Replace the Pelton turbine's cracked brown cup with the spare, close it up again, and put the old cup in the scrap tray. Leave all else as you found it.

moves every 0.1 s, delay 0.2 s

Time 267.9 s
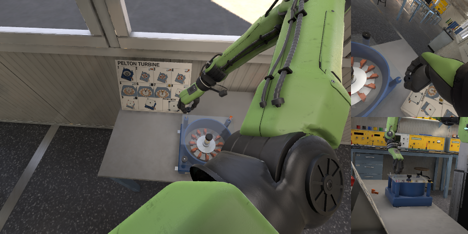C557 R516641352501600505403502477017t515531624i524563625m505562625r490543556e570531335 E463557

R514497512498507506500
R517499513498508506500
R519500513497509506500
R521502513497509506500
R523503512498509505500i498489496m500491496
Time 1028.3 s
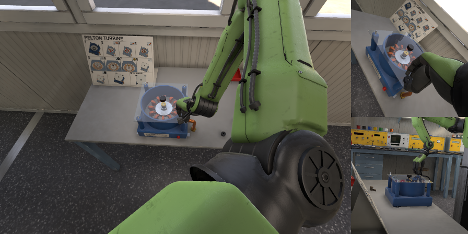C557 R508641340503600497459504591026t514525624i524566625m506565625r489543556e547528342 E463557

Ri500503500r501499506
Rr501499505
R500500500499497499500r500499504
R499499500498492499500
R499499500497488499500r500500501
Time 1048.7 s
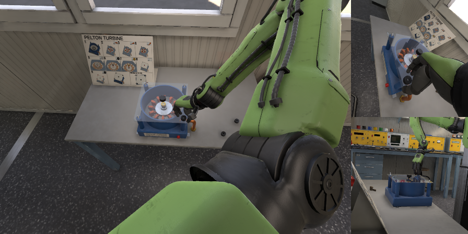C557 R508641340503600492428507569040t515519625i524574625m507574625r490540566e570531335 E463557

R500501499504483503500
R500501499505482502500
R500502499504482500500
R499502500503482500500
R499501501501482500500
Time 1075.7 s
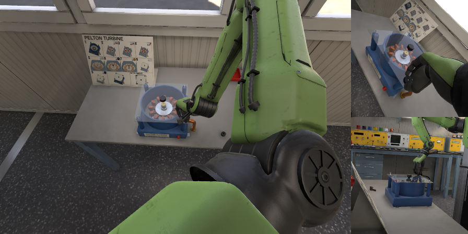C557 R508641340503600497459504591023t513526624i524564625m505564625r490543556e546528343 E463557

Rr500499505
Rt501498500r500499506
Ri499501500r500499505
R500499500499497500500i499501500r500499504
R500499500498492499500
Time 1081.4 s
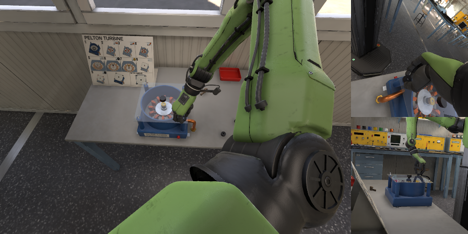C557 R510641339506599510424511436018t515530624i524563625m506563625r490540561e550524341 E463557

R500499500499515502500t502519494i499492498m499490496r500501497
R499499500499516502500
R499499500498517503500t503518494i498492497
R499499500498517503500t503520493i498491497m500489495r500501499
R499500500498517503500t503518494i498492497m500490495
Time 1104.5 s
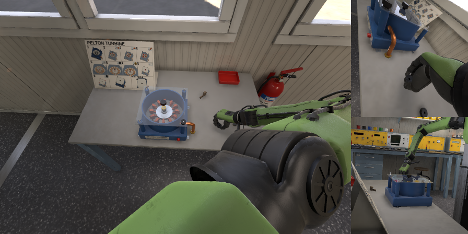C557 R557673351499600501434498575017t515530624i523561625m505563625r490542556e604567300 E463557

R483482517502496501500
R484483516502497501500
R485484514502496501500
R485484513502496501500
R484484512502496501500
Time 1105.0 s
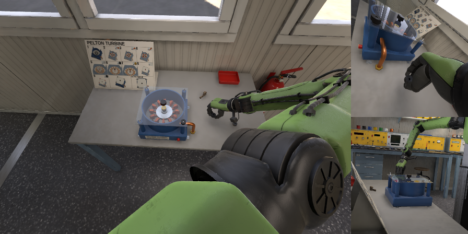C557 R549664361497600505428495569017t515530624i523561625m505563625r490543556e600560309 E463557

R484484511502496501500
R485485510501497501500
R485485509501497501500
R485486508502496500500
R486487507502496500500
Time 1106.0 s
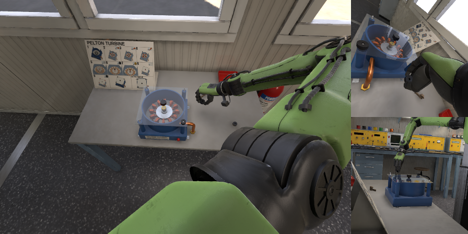C557 R533649370494599509419490558017t515530624i523561625m505563625r490543556e593549319 E463557

R485488500501495500500t500521493i499490497
R485489499501495500500
R485490497501495500500
R484491494500495499500
R484492492500495499500
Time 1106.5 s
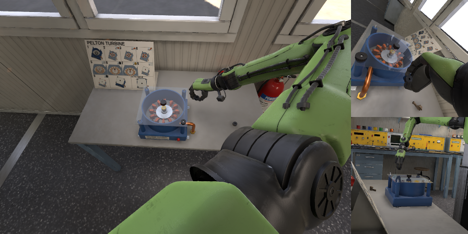C557 R525643370494599510415489551017t514530624i524561625m505563625r490543556e589544323 E463557

R485494490500495499500
R487495489500495499500
R488496488499495499500
R489497487499495499500
R490499485499495499500
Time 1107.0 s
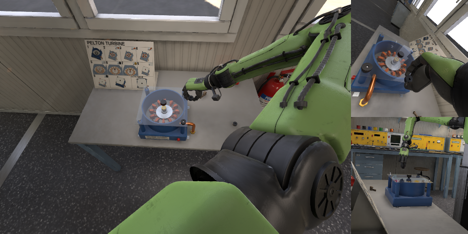C557 R517639365495599510410491543017t514530624i524561625m505563625r490543556e585539326 E463557

R491500484498495499500t503520493m500489495
R492501484498496499500
R493502484498496499500
R494502484498496498500
R495502483498496498500
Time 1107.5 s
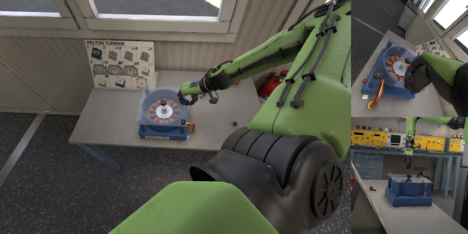C557 R512639357496600507407494535017t515530624i524561625m506563625r490543556e582537328 E463557

R495502483499496499500
R496502484498497499500
R497502485498497499500
R497502484498497499500
R497503485498497499500
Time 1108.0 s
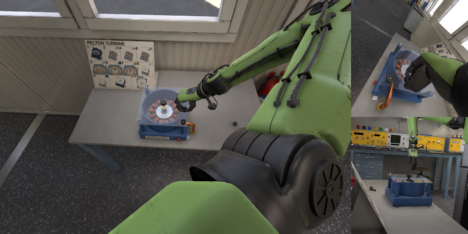C557 R510640349498600503404498529017t515530624i524561625m506563625r490543556e580536330 E463557

R498503486498497499500
R499502488
R499501491499498499500
R499501494
R499500496
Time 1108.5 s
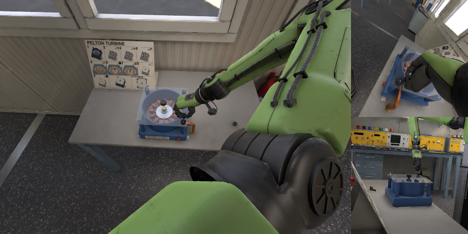C557 R509642341500600501403500525017t515530624i524561625m506563625r490543556e579536330 E463557

hold
R500500499
hold
hold
Ri498489496
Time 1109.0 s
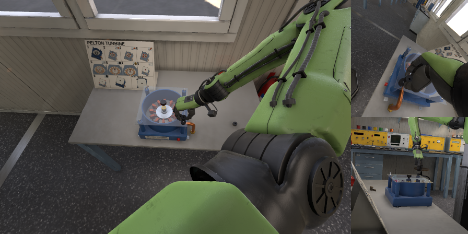C557 R509642340500600500403500524017t515530624i524561625m506563625r490543556e579536330 E463557

B502500509
B507500524
B511500542
R497500501 B515501556
R497500501 B517501566
B518501569
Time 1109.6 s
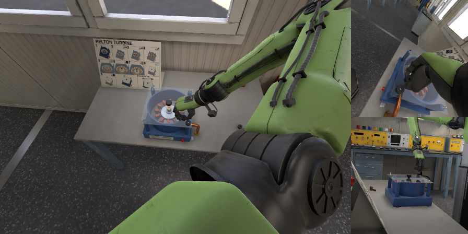C557 R509642340500600500403500524017t515530624i524561625m506563625r490543556e575536333 E463557

B518501567
B516501560
B513501549
B509500534
B505500516
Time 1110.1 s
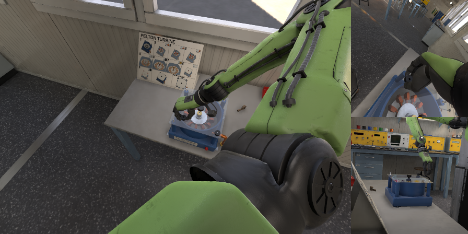C557 R509642340500600500403501524017t515530624i524561625m506563625r490543556e577536332 E463557

R502500499
R502500499
hold
hold
hold
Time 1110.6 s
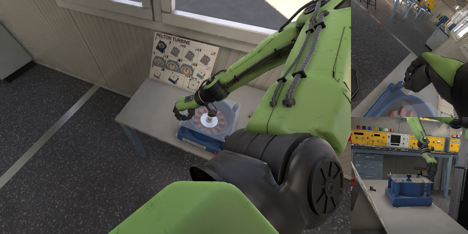C557 R509642340500600500403500524017t515530624i524561625m506563625r490543556e578536331 E463557

R500501500
R500507500e500507500
R500514500e500514500
R499516500e499516500
R499511500
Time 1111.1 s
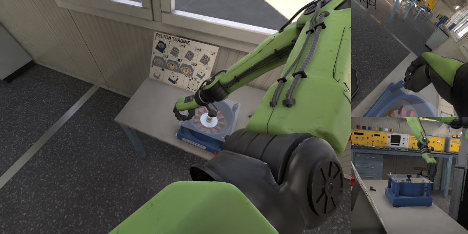C557 R509642340500600500403500524017t515530624i524561625m506563625r490543556e579537331 E463557

hold
hold
hold
hold
R501501500
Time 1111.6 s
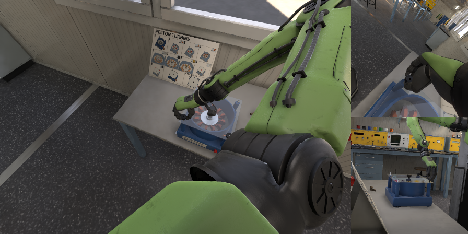C557 R509641340500600500403500524017t514529624i524559624m505562624r490543556e578535331 E463557

R501499500t504522493
R501498500
hold
hold
R500499499
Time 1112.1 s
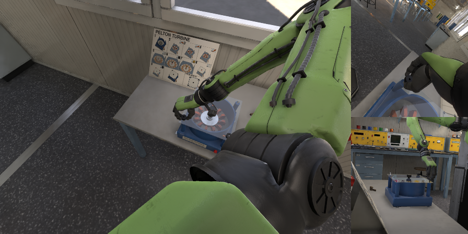C557 R509642340500600500403500524017t515529624i524560625m505562624r490543556e579536330 E463557

hold
hold
R500501500
R501501499
hold
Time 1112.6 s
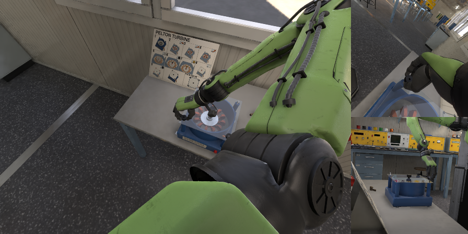C557 R509642340500600500403500524017t515529624i524560625m505562624r490543556e579536330 E463557

R500500498
hold
hold
R500500500
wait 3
R500500500
hold
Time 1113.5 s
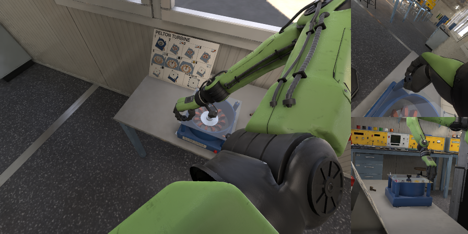C557 R509642339500600500403500524017t515529624i524560625m505562624r490543556e579536330 E463557

hold
R500501500
R500504500
R500505500
R500504500
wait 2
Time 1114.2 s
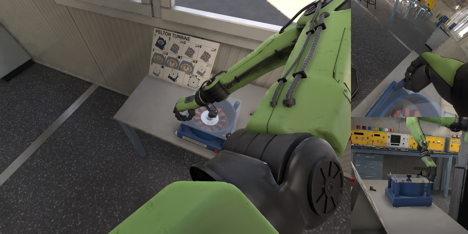C557 R509642339500600500403500524017t515529624i524560625m505562624r490543556e579536330 E463557

Rt501522493i497490497m501491497
hold
hold
R500502500
R500505500
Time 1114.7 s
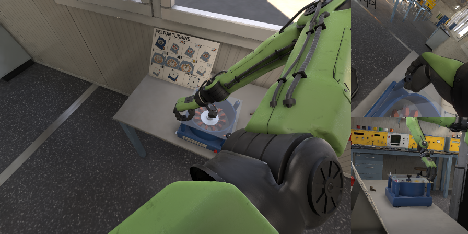C557 R509642339500600500403500524017t515530624i523561625m507563625r490543556e579536330 E463557

R500505500
hold
hold
hold
R501501500500505499500
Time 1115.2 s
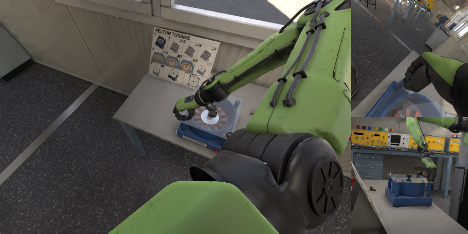C557 R509642340500600500403500524017t514529624i523560625m507562625r490543556e579536330 E463557

R501500500501511499500
R501500500500514500500t504522492m499491496
R501499501499515500500
R501499501498516500500
R501499501497516500500
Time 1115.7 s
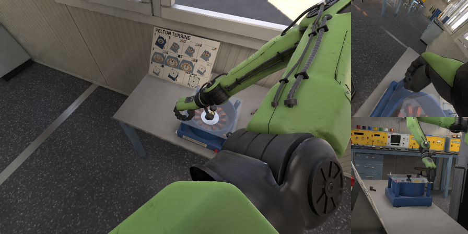C557 R509642340500600500409500541017t515530624i523561626m506563625r490543556e581537329 E463557

R501498501496517500500
R500498501495517498500t502520493i498487495m500490496
R500499501496517496500
R499499501497517495500
R499499500500518495500
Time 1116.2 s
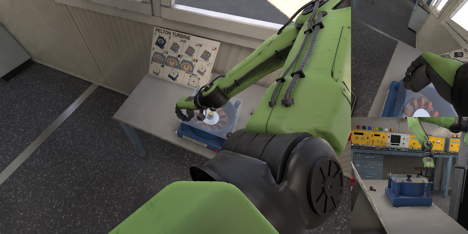C557 R510641340501600493425506566017t516531624i524562626m506563625r490543556e575534332 E463557

R499499499501517495500
R499499499503516497500
R499500499504515498500t500520493
R500500499504514500500
R500501499503512501500
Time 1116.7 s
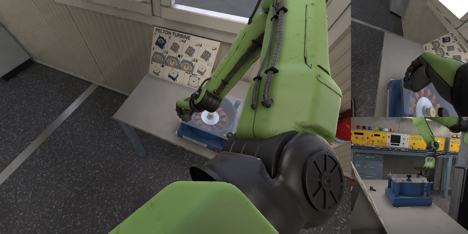C557 R509641340505600494449508585017t516530624i524562626m507563625r490543556e556528340 E463557

R500501499502508501500
hold
R501500499
hold
hold
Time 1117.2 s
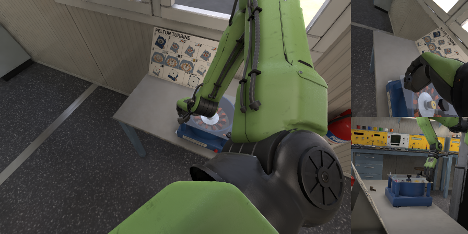C557 R509641340503600497459504591017t515530624i524561625m507563625r490543556e548528342 E463557

Rt501516495i498491497m500492497
Rt500505499i499497499m500497499
Rt500499500i500501500m500501500
Rt500498500i500502500m500502500
Rt500497500i500503500m500503500
Rt500496500i500504500m500504500
Rt500492500i500511500m500510500r500498504
Rm500508500r500499505
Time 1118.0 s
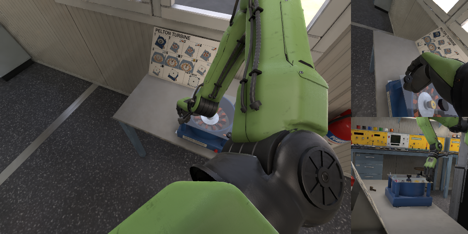C557 R509641340503600497459504591025t515526624i524566626m507567625r490543556e548528342 E463557

Ri500506500m500505500r500499505
Rr500499506
R500500500500499500500i500499500
R499500500499495499500r500499504
R499499501497490499500
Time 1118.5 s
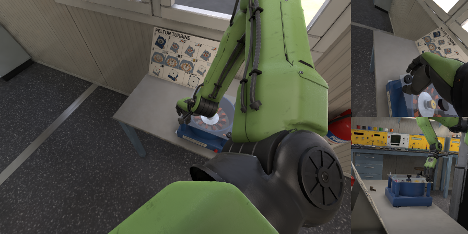C557 R509641340504600497458505591040t515520624i524575626m507574625r490541564e548528342 E463557

R500499501496487499500
R501499500496486500500
R501500500497485502500
R500500500498484503500
R501500500499484505500
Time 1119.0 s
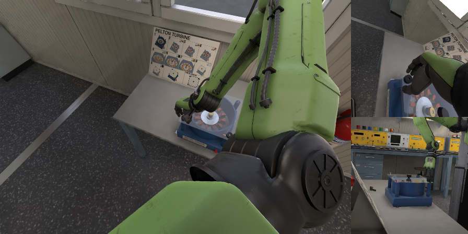C557 R509642340505600492439510579040t515519624i524574626m507574625r490540566e562529338 E463557

R501499500501484505500
R501500499503483505500
R500500499505483503500
R499501499505483502500
R499501499504482500500
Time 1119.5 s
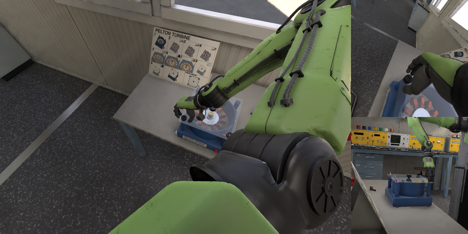C557 R509641340500600496418502557040t515519624i524574626m507574625r490540566e580537330 E463557

R499502500503482499500
R499502500502482499500
R499502500500481500500
R500500500498481501500
R501499500498482501500
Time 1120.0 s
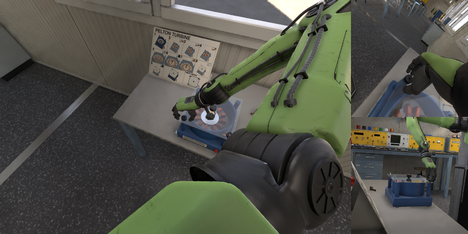C557 R509642340501600501404500526040t515519624i524574626m507574625r490540566e579537330 E463557

R501499500500482500500
R500499499502482498500
R499498499503482498500
R499498499503482497500
R500499500503482497500
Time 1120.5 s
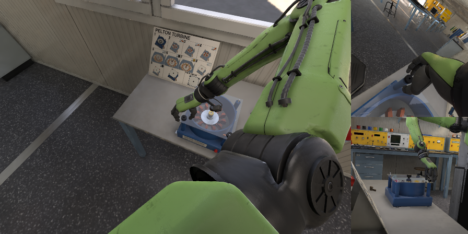C557 R510642339501600502400501493040t515519624i524574626m507574625r490540566e573532333 E463557

R500499500502482497500
R500499499502483497500
R500499500502483497500
R499500500502483498500
R499500500501484498500
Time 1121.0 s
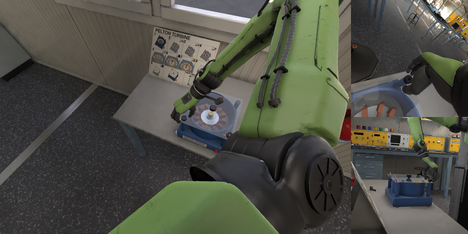C557 R510642339505600507407507464040t515519624i524574626m507574625r490540566e564528337 E463557

R500500500500485498500
R500500499500485498500
R500500499500485498500
R500500499500486499500
R500500500499488499500
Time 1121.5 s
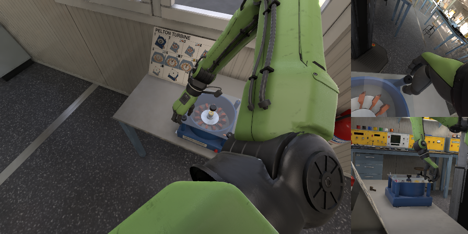C557 R510641339506599509421510439040t515519624i524574626m507574625r490540566e553525340 E463557

R500500500499493499500
hold
hold
Rt500504500i500495500m499495500
Rt500505500i500494500
Ri500494500m500495500
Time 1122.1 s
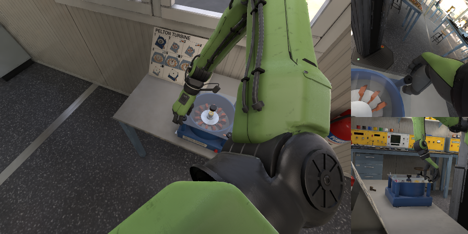C557 R511642339506599509431511428040t515520624i524574626m507574625r490540566e547524342 E463557

Rt500504500i500494500m500495500
Rt500504500i500494500m500495500
Rt500504500i500494500m500495500
Rt500504500i500494500m500495500
Rt500504500i500498500m500499500
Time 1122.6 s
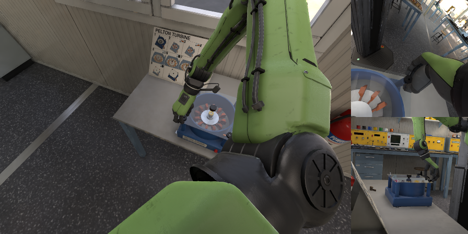C557 R511642339506599509431511429023t515526624i524564626m506566626r490540566e547524342 E463557

Rt500503499i499496499m500498499
R500500500500505501500t501511497i498493497m500494497r500500498
R500500500501510501500t501519494i498489496m500490496r500500497
R500500500501514501500t501518495
R500500500501515501500t502514496i499492498m500494498r500500497
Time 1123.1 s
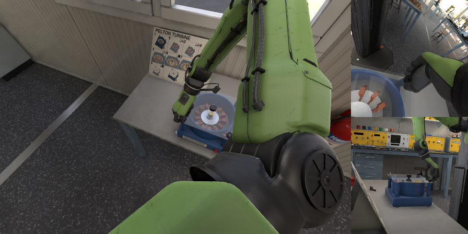C557 R511641339505599509427510432019t515529624i524561626m506563625r490540565e550525341 E463557

R500500500500515502500r500500497
R500500500500515502500t503514496m499493497
R500500500499516502500t503515496i498492497r500501497
R500500500499516502500m499492497
R500500500498517502500t503515495r500501497
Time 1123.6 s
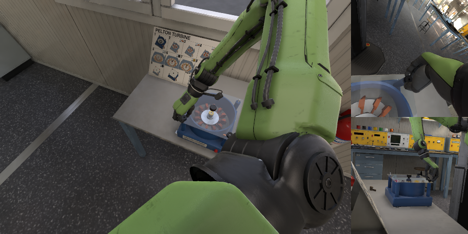C557 R510641339505600508412509454018t514529624i525561626m506563625r490540560e560527338 E463557

R500500501498517502500t503516495i498491497
R500500501498518503500r500501498
R500500500498518503500
R501501500497518503500t503517495i498490497r500501499
R500501501497518502500m500492497r500501499
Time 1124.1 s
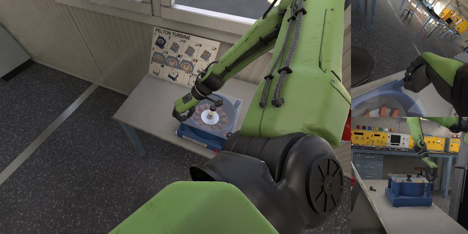C557 R510641339503600503401503484017t515530624i525561626m506563625r490542557e571531334 E463557

R500502501498519502500t503518494i497489496m500491496
R501502501499519501500t503519494m500491496
R501502500500519500500
R501502500502518499500
R501501500501518499500
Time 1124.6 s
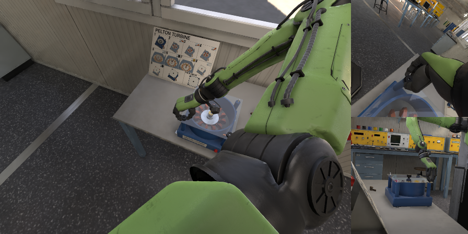C557 R509642340500600499402500518017t515530624i524561626m506563625r490543556e578536331 E463557

R501500501499518500500
R501500501498519501500
R501499501497518501500
R501499501496518499500
R501499501495517498500
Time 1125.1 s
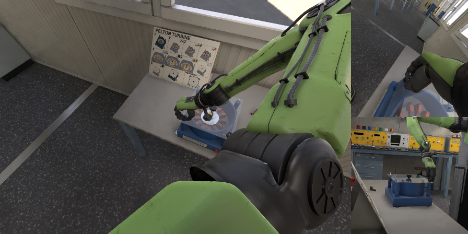C557 R509641340500600498413501549017t515530624i524561626m506563625r490543556e581538329 E463557

R500500501496517496500
R500500500498517495500
R499500500500516495500t501518494i498486495
R499500500502515496500
R499500499503515497500
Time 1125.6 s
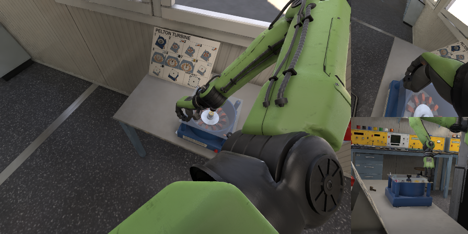C557 R510641340503600491433509574017t517531624i524562626m506563625r490543556e567531336 E463557

R500500499504515498500
R500500499504514500500
R500501499504512501500
R501501499502507501500
hold
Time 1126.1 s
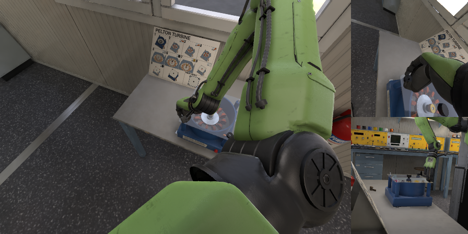C557 R509641340504600495455506589017t516530624i525561626m506563625r490543556e549528342 E463557

hold
Rt500514496i498490497m500493498
Rt500505499i499497499m500498499
Rt500499500i500501500m500501500
Rt500498500i500502500m500502500
Rt500497500i500503500m500503500
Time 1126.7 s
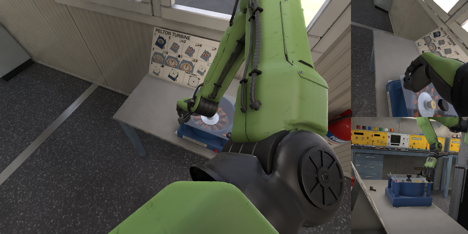C557 R509642340504600497459505591019t516529624i525562626m506564625r490543556e548528342 E463557

Rt500496500i500504500m500504500
Rt500492500i500512499m500509500r500498504
Rt499493500i499510499m500507500r500499505
Ri499506500r500499505
Rr500499506
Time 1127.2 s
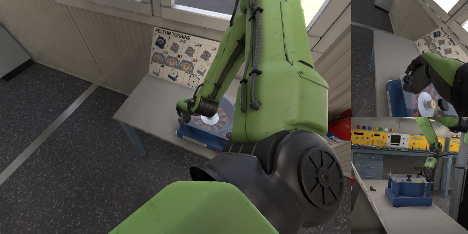C557 R509642340504600496459505591034t516523624i525571625m506571625r490542558e548528342 E463557

hold
R499500500499495499500r500499504
R499499500498490499500
R500499501497487500500
R500500501496485501500
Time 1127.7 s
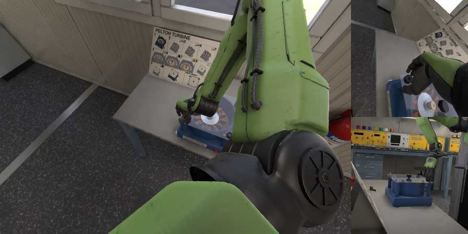C557 R509642340505600495453507588040t515520624i524575626m506574625r490540566e551528341 E463557

R501500501497485502500
R501500500498485503500
R501500500500484504500
R501500499501483505500
R500500499503483505500
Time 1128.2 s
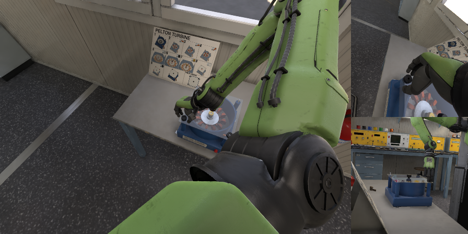C557 R510642340504600491432509573040t515520624i524575626m506574625r490540566e566530337 E463557

R500500499504483504500
R499501500505483502500
R499501499504482500500
R499502499503482499500
R499501499502482499500
